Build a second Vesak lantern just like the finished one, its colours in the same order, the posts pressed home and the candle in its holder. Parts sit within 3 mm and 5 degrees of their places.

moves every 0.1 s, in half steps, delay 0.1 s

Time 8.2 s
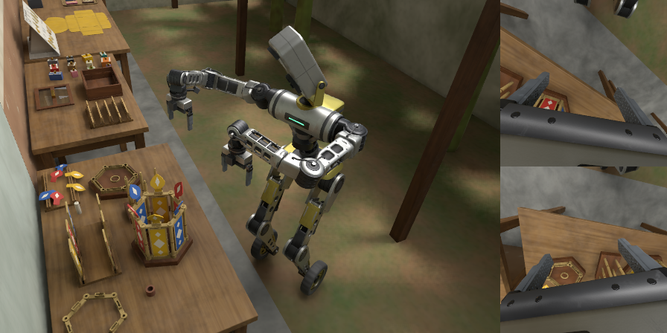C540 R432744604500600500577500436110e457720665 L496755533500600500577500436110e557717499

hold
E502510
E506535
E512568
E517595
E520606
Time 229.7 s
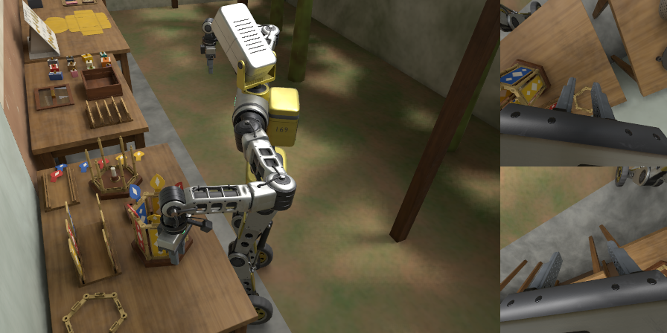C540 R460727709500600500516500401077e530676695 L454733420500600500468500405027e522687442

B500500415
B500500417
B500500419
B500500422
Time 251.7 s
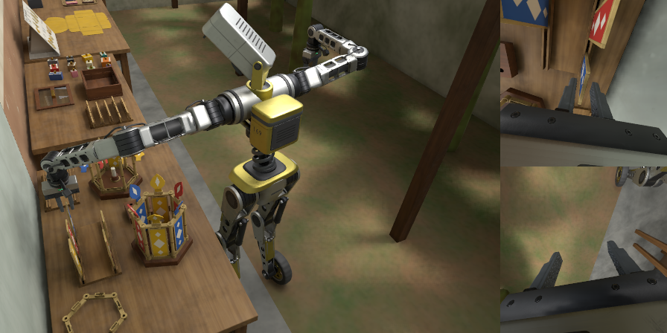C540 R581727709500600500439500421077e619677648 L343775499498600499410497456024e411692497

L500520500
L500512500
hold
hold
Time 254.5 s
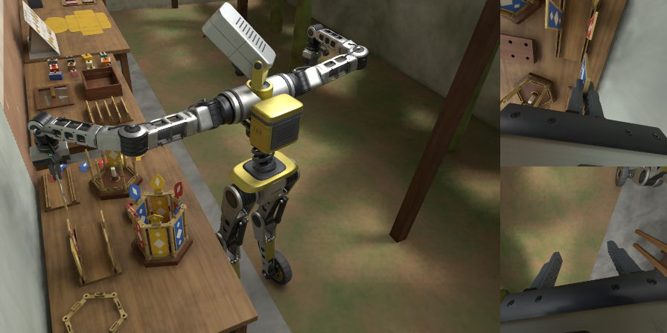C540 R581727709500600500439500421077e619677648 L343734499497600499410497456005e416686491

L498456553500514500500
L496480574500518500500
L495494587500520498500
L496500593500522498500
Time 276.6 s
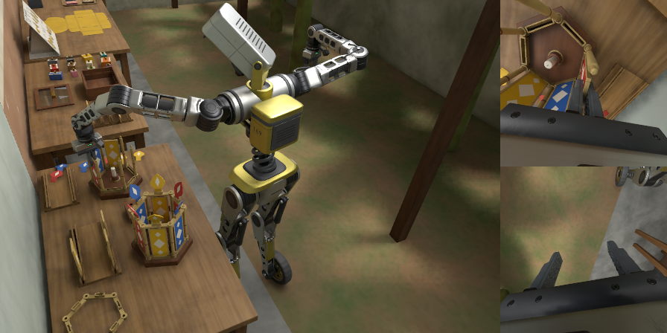C540 R581727709500600500439500421077e619677648 L344776567500600500427500431005e395679539

hold
hold
hold
L500502500500500500515
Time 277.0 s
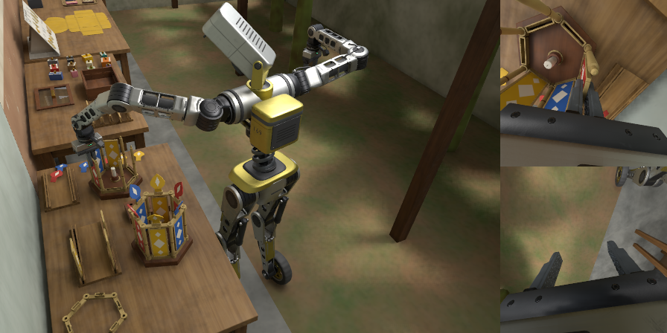C540 R581727709500600500439500421077e619677648 L344776567500600500427500431005e395679541

L500502500500500500504
hold
hold
hold
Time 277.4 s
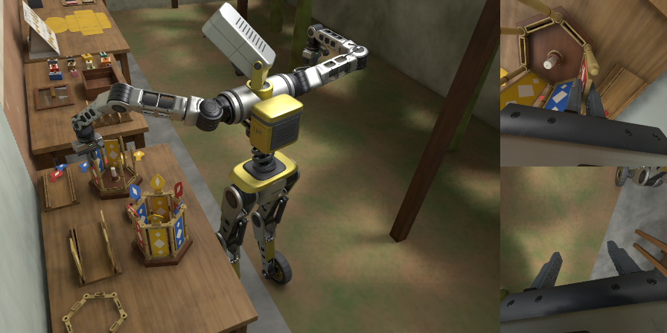C540 R581727709500600500439500421077e619677648 L344777567500600500427500432009e395679541

hold
hold
hold
L500500500500500500509
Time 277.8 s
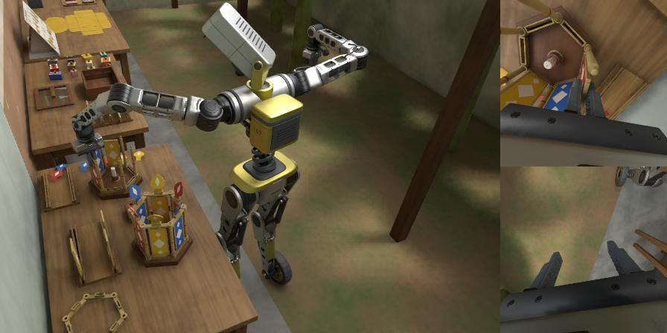C540 R581727709500600500439500421077e619677648 L344777567500600500427500432009e395679541

L500498500
L500496500500500500506
L500484500
L500470500
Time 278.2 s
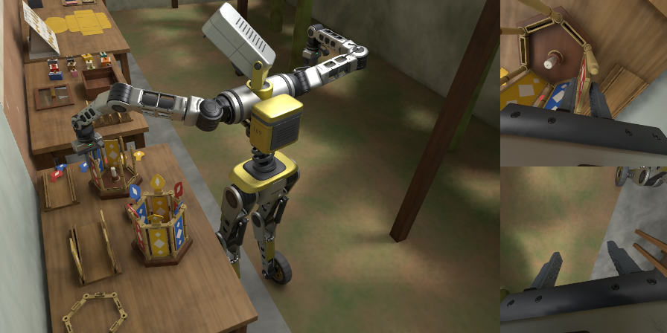C540 R581727709500600500439500421077e619677648 L344776567500600500427500432022e396678541

L500452500
L500440498
L500434498
L502436491
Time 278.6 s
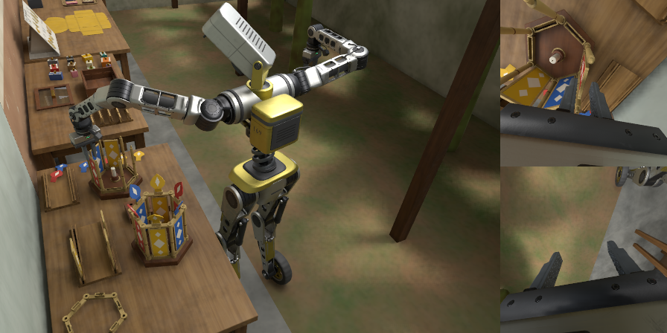C540 R581727709500600500439500421077e619677648 L344765567500600500427500431022e397673538

L505448475500502498500
L507464454500504498500e515476460
L509480433500506500500
L511492420500506500500
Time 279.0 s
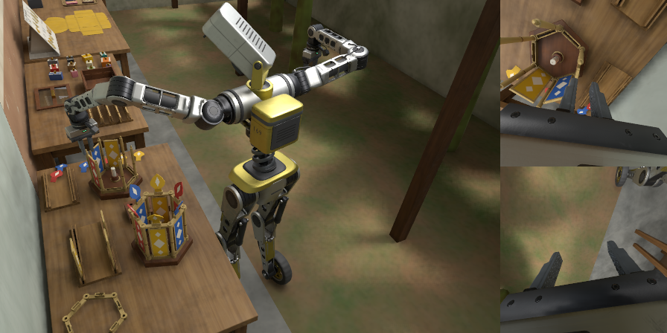C540 R581727709500600500439500421077e619677648 L345755560500600500426500433022e400667531

L514498414500506498500
L515500411500506498504e522498437
L515500411500508500500
L513502412500508500497
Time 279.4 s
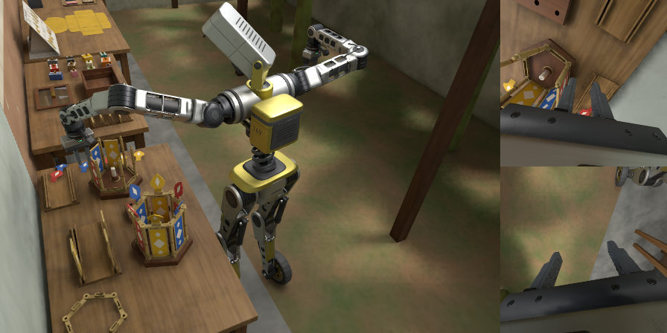C540 R581727709500600500439500421077e619677648 L348754542501600501423501436026e404666517

L513502410500506498500e524498459
L513500408498506498500
L513498410498506500500
L513498410500506500500
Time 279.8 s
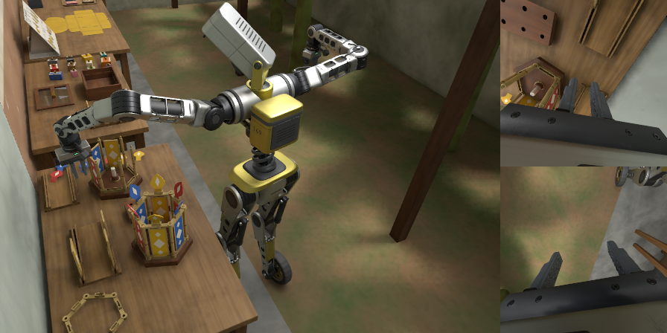C540 R581727709500600500439500421077e619677648 L351755523501600501420501441022e410665507

L513500410500508498500
L513500410500508498500e517496480
L513500412498506500500
L513498410498506500500
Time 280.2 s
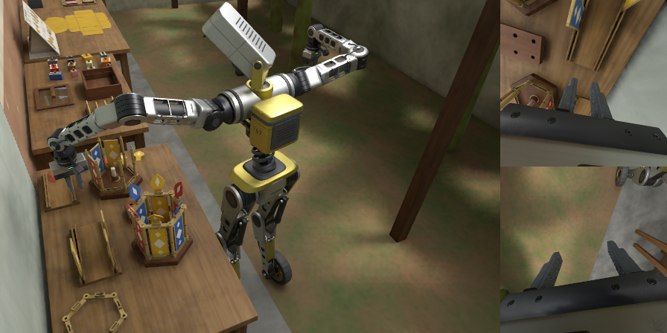C540 R581727709500600500439500421077e619677648 L353755504502600501416502445022e415664500

L513500410500506498500
L513500410500506498504
L513500412500508500500
L514500414500508500497
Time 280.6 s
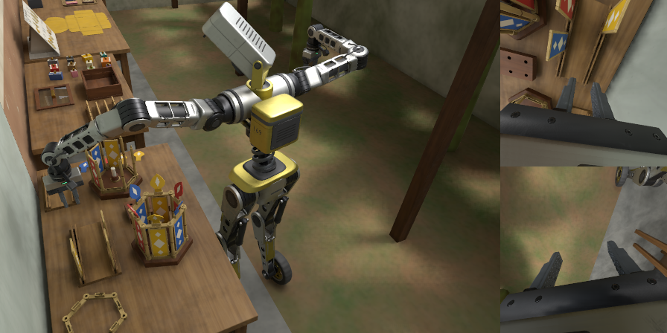C540 R581727709500600500439500421077e619677648 L356754484502600501414502449026e418666496

L513500412500506500500e510528478
L514500414500506498500e510538476
L512504418498506498500
L512510426498506500500e501544485
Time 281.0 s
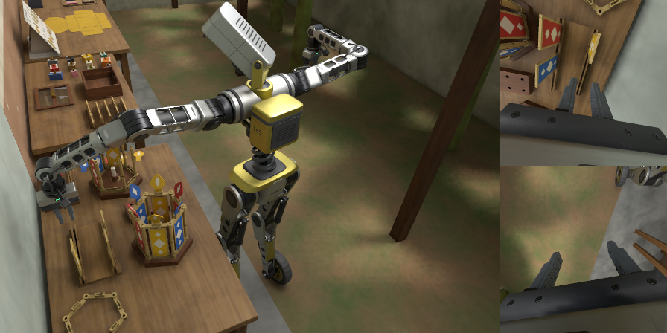C540 R581727709500600500439500421077e619676648 L359754466502600501411503454024e420672491

L509524443500504500500
L507538462
L502544481e492536502
L501544496498502500500
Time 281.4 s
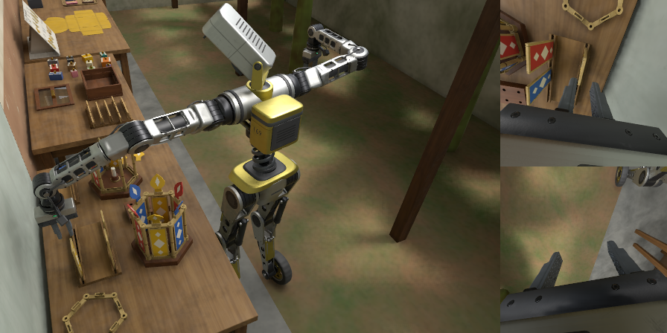C540 R581727709500600500439500421077e619677648 L361760455503600501410503456024e418682489

L502534500
L502522500e502514498
hold
hold
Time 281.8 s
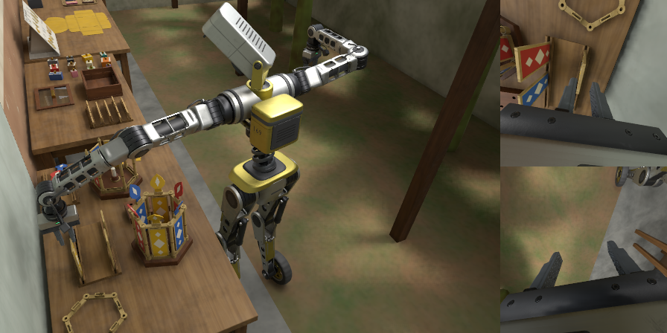C540 R581727709500600500439500421077e619677648 L361767455502600501410502457024e418686489

hold
hold
L502506500
L504512499
L506520501498500502500
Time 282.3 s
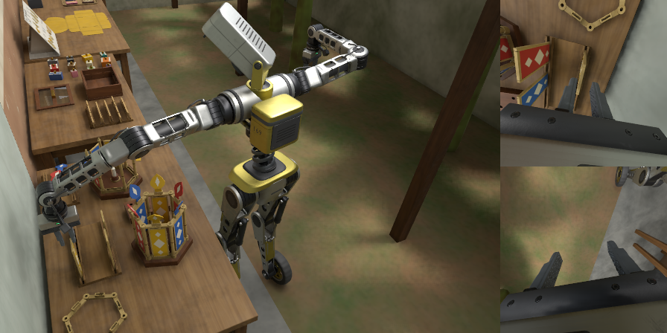C540 R581727709500600500439500421077e619677648 L361767455502600501410502456024e418687489

L506526501497500505500
L508532500
L506536501499500504500
L502536502
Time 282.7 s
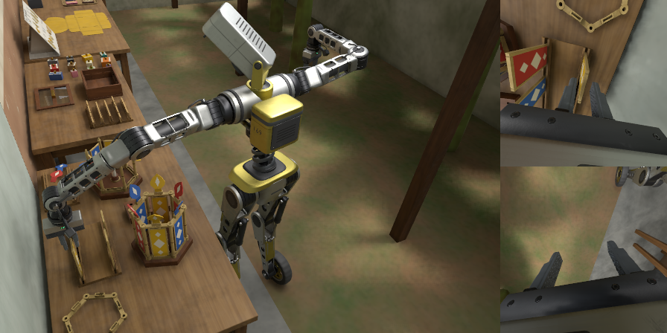C540 R581727709500600500439500421077e619677648 L363773455500600499410500456024e419687488

L500528500
L498518500
L500510498
hold
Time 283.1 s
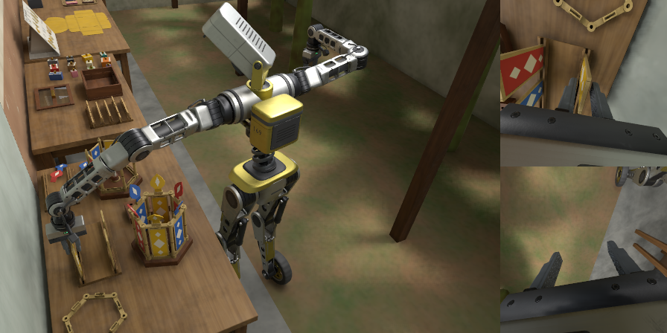C540 R581727709500600500439500421077e619677648 L363779455499600499410499456024e417689489

L500502500
hold
hold
L500500500500500500476
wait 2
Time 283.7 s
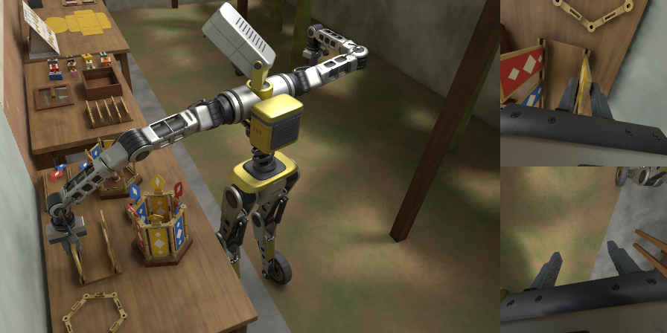C540 R581727709500600500439500421077e619677648 L363779455499600499410499457016e417690490

hold
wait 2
L500496500
L500492500
L500482500
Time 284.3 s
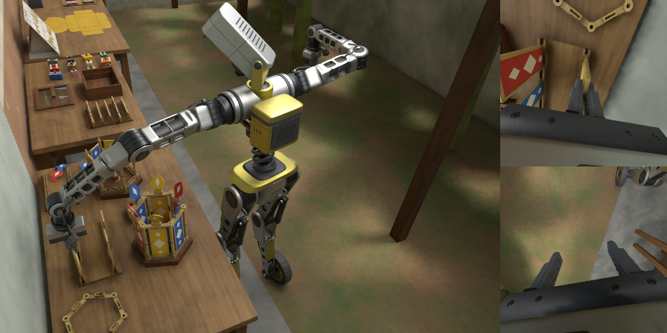C540 R581727709500600500439500421077e619677648 L363779455499600499410499456005e417690489

L500474500
L500460500
L500446500
L500428498
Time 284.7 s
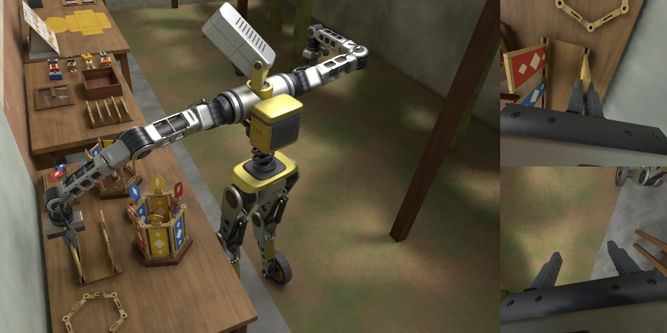C540 R581727709500600500439500421077e619677648 L363772455499600499410499457005e420686488

L500414498
L502404498
L502400500
L500398502
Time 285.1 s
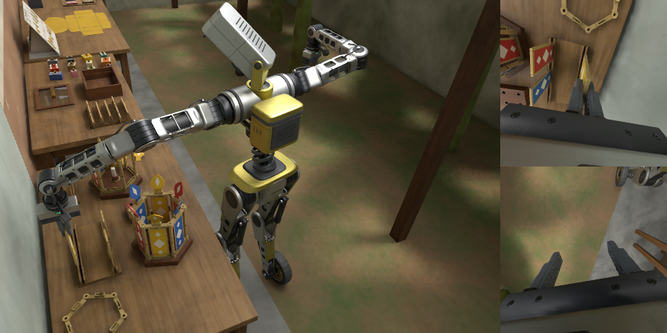C540 R581727709500600500439500421077e619677648 L363753455499600499410498456005e425677485

L501400504502498500500e511458506
L500408510502496500500
L500420522500492500500
L500444543500486500500
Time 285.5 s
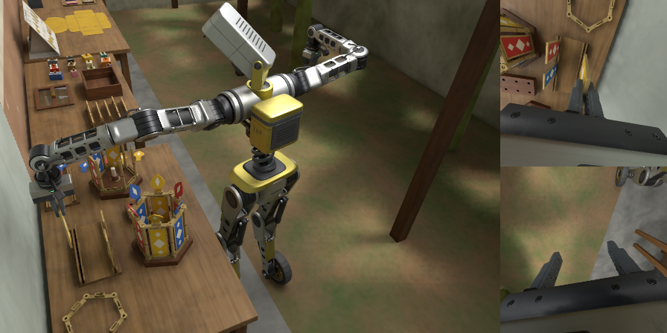C540 R581727709500600500439500421077e619677648 L363733457499600499411499455005e428668486

L500466563502478500500
L499486580502470500500
L499496588502466500500e510456520
L500500594502466500500
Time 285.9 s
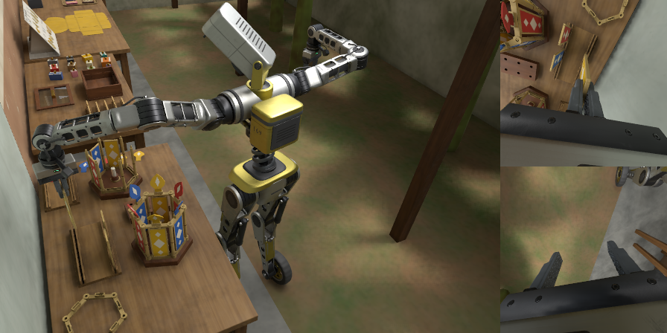C540 R581727709500600500439500421077e619677648 L363726471499600499420499439005e432659488

L502500595500466500500
L502500595500466500500
L502498595502466500500
L501500598502466500500
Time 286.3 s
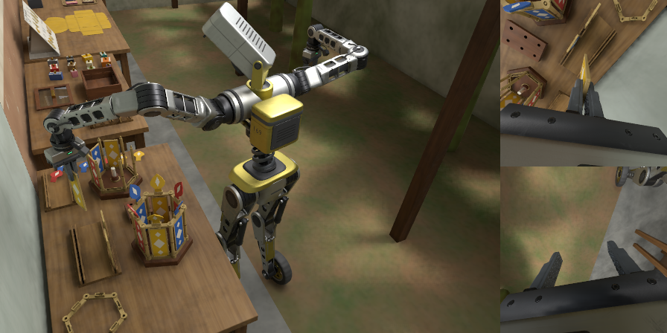C540 R581727709500600500439500421077e619677648 L363726491500600498438499422005e433651493

L498500596502466500500e488486523
L498500594502466500500
L500500594502466500500
L500498594502464500500e483496518
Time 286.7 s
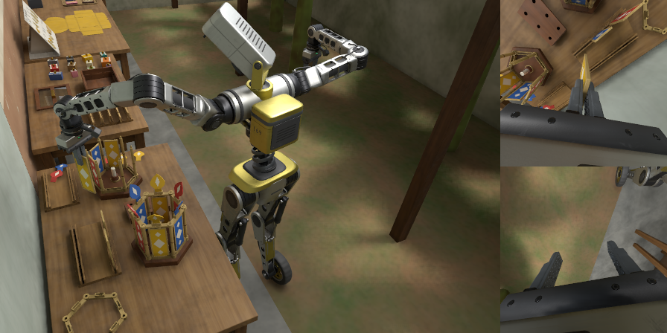C540 R581727709500600500439500421077e619677648 L363726511500600499459499409005e430647499

L500498594502464500500
L500498592502466500500
L502500593500466500500e475502527
L502498593500466500500
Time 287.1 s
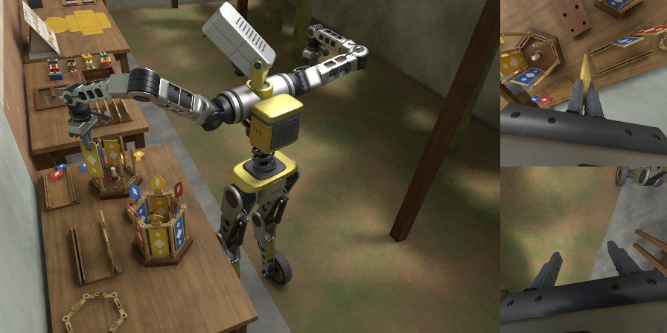C540 R581727709500600500439500421077e619677648 L363726531501600499483500401005e426645505

L502500593502466500500
L500500594502466500500e470504536
L499504590502466500500
L498512574502472500500
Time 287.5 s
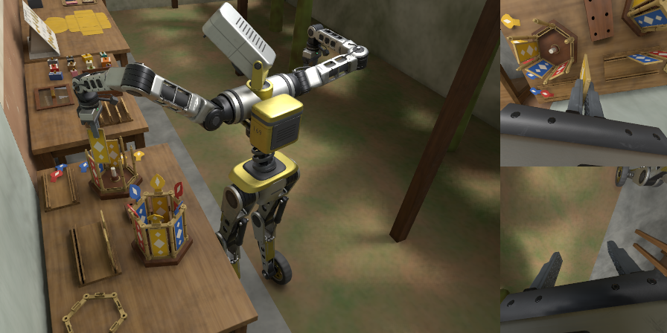C540 R581727709500600500439500421077e619677648 L364726551501600500508500400005e420646512

L499524557500480500500e475510529
L499542535500488502500e473526509
L497560515502494502500
L499574504502498500500
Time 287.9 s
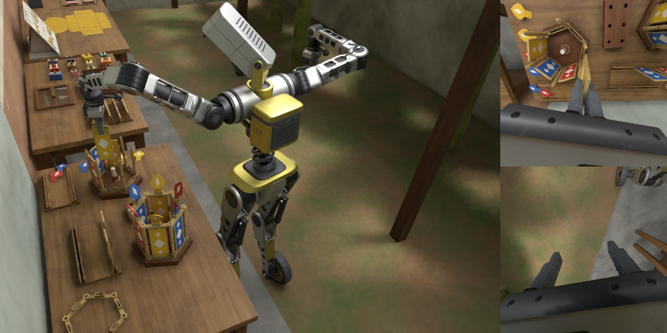C540 R581727709500600500439500421077e619677648 L363732562501600500522500402005e414649518

L500582502
L500586500
L500588498e473532518
L502584498
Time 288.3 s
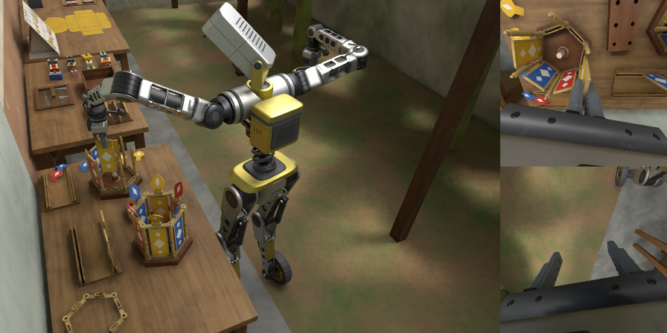C540 R581727709500600500439500421077e619677648 L363750562501600500522500402005e408656520

L502578500
L502564500
L500550500
L500534502
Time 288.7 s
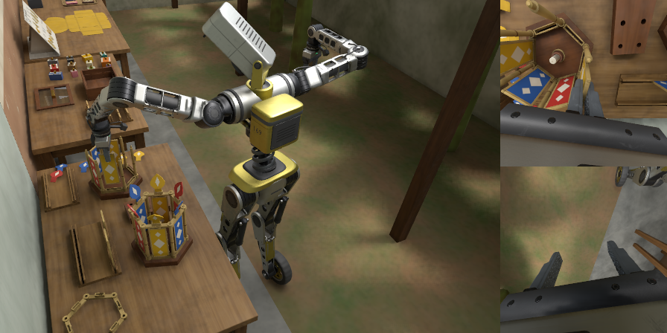C540 R581727709500600500439500421077e619677648 L363766562501600500522500402005e403663523

L500522500
L498512500
L498506500
hold
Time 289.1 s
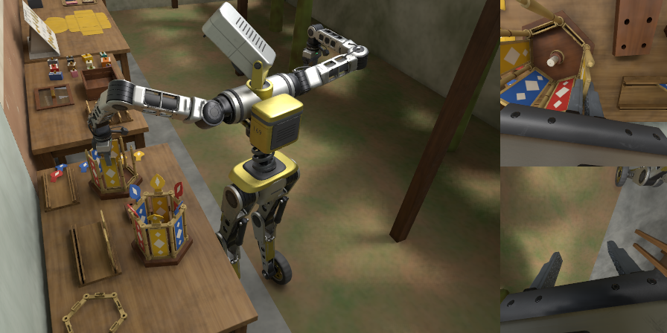C540 R581727709500600500439500421077e619677648 L363770562501600500522500402005e401666524

L500502500
hold
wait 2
L500502498
L500506498
